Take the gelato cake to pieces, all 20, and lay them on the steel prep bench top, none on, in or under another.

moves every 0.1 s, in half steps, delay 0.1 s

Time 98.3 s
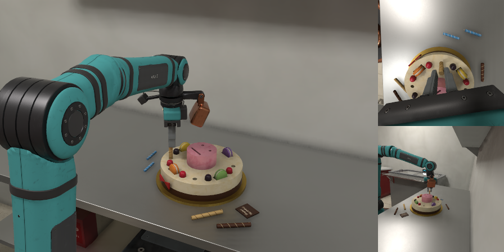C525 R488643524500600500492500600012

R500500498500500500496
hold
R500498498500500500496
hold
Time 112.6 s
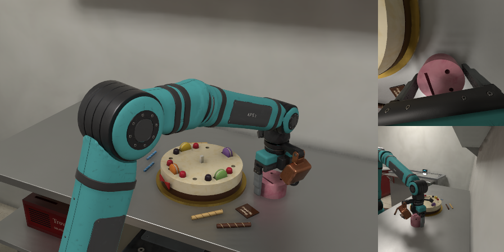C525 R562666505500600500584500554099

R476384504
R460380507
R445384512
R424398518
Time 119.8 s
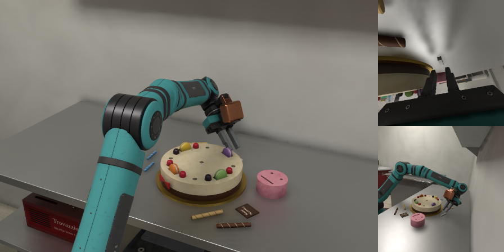C525 R538658552542568440582500557022

R451410437531500522510
R442426425534500524500
R435438415536500525500
R430452409536500525500
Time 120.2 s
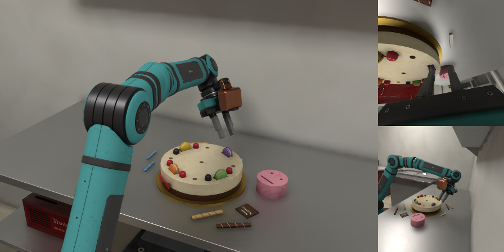C525 R531644542534581452582500557032

R426464407536500525500
R425476405536500525500
R423486404536500525500
R423494401536502525500
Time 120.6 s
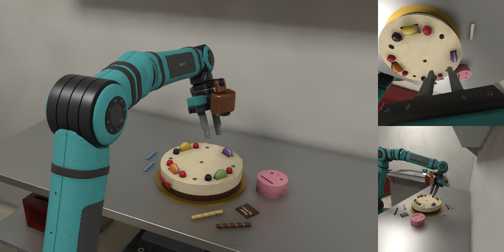C525 R516637524519595474582500558032

R422504403534502524500
R423516404530500523500
R431528410525500520500
R447536429518500513500
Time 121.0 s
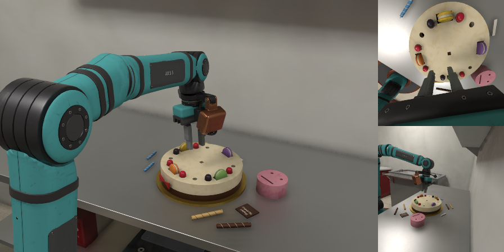C525 R502638507504600494582500557032

R466538452
R483528476503500502500
R492514490
hold
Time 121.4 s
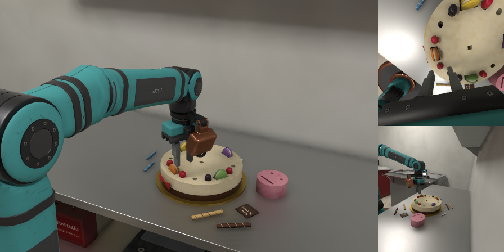C525 R497644499500600501582499557032

hold
hold
R498516499
R498534499
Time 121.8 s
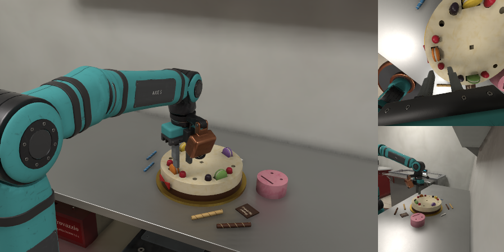C525 R496646499500600501582500557032

R498546499497500500500
R500542497497500500493
R500528497
R500514497500500500493
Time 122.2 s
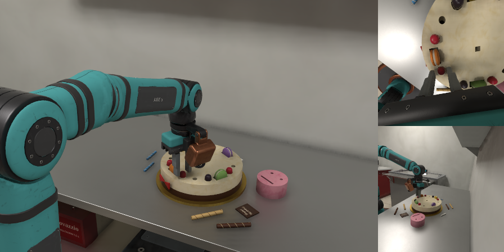C525 R496653499500600499582501557025

R498502499501500498493
R498498499501500498493
R498498499
R498498499500500500493
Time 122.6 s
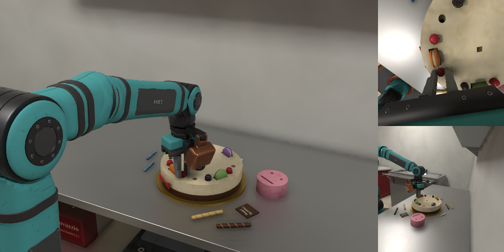C525 R496654499500600500582500557019

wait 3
R498486499502500501500
R498474499
R500462497
R500460497
